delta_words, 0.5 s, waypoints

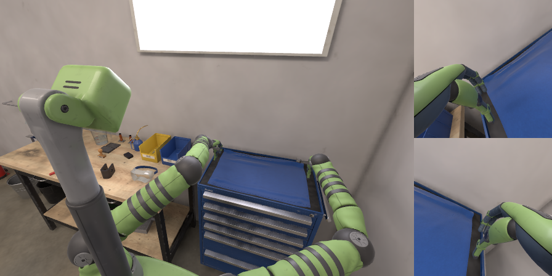R 577 699 867, 14 96 25, 47 -28 84, 42, tips 15 12 146, 23 69 144, 7 69 144. L 59 698 1048, 13 96 25, -45 28 -85, 55, tips 15 -6 146, 23 -76 144, 6 -76 144. Camera 1761, 0 48 88, 100 1 0

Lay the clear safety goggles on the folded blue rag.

R left 6 down 20 near 130 tipnear 10 tipleft 6 open 6t500496499i500503500m499503500 L left 70 down 19 near 111 tipnear 11 tipleft 6 open 20t500510498i500490500m500490500
